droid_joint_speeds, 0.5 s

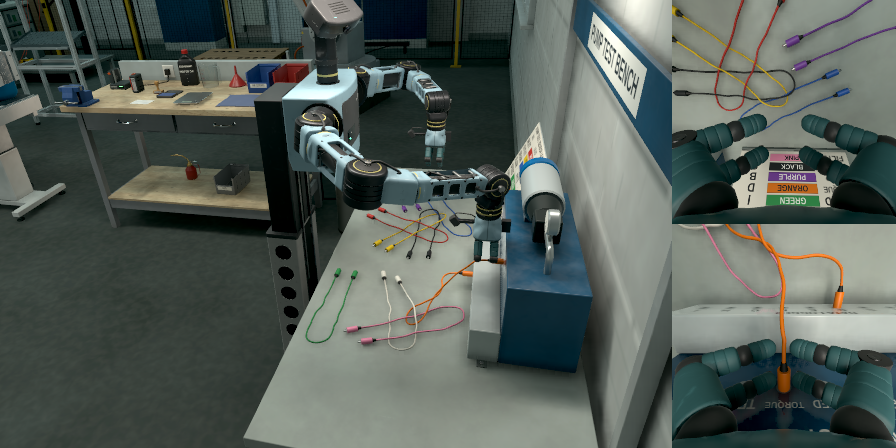R joints 81 55 -91 87 85 -81 -57, 523 -305 157, 1 0 -100, 0 100 0, 11, tips 19 -14 108, 19 13 108, -19 15 108, -19 -16 107. L joints 76 64 -84 133 81 -89 -21, 351 193 189, 0 -1 -100, 0 100 -1, 29, tips 19 23 109, 19 -23 110, -19 -23 110, -19 23 110. Torso joints 813. Base. Camera 481 -1443 917, -25 83 -50, 97 25 -6

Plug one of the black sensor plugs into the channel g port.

[-0.06, 0.47, 0.00, 1.06, -0.10, -0.03, 1.38, 0.74, 0.000, -0.004, 0.001, 0.000, 0.001, -0.001, 0.000, 0.001, -0.002, 0.000, 0.001, -0.002, -0.03, 0.17, 0.02, -0.02, 0.00, 0.04, -0.19, 0.74, 0.000, 0.000, 0.000, 0.000, 0.000, 0.000, 0.000, 0.000, 0.000, 0.000, 0.000, 0.000, -0.001, -0.001, 0.000, -0.001]
